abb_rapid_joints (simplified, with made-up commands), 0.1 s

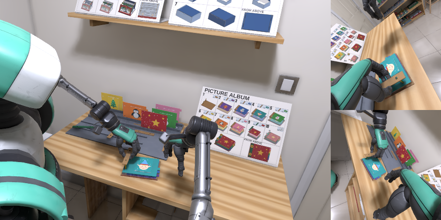R joints 75 27 -59 94 87 -79 -27, 481 19 168, -1 -2 -100, 6 100 -2, 86, tips 16 -4 124, 24 97 126, 6 97 125, -10 41 66, -21 39 60. L joints -1 100 -15 137 56 -32 35, 390 237 64, 3 -1 -100, -87 50 -3, 15, tips 15 -31 124, 24 -61 125, 6 -62 125, -10 -42 56, -22 -42 51. Torso joints 242. Base. Camera 147 -502 679, 42 78 -45, 89 -44 8
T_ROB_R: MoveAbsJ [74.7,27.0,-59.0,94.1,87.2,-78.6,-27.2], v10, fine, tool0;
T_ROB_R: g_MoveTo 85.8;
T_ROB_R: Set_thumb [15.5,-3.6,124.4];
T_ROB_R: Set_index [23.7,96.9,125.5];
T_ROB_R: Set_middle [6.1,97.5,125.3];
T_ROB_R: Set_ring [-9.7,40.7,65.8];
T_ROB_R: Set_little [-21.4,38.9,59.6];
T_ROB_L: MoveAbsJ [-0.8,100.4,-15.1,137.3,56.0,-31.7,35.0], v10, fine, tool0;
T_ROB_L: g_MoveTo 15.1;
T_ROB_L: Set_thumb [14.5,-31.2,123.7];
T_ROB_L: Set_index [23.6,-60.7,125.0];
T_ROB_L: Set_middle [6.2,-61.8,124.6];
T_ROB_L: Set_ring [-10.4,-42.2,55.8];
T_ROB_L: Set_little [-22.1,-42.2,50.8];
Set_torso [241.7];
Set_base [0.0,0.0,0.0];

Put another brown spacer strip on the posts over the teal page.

T_ROB_R: g_MoveTo 85.5;
T_ROB_R: Set_thumb [15.5,-3.5,124.4];
T_ROB_R: Set_index [23.7,97.1,125.5];
T_ROB_R: Set_middle [6.0,97.6,125.3];
T_ROB_R: Set_ring [-9.8,40.8,65.9];
T_ROB_R: Set_little [-20.9,39.2,59.7];
T_ROB_L: MoveAbsJ [-1.3,99.3,-15.0,137.3,55.0,-32.3,35.0], v50, fine, tool0;
T_ROB_L: g_MoveTo 0.3;
T_ROB_L: Set_thumb [16.9,-45.4,119.6];
T_ROB_L: Set_index [22.1,-53.5,122.8];
T_ROB_L: Set_middle [5.6,-56.3,122.6];
T_ROB_L: Set_ring [-10.6,-42.4,55.7];
T_ROB_L: Set_little [-21.7,-42.2,50.7];
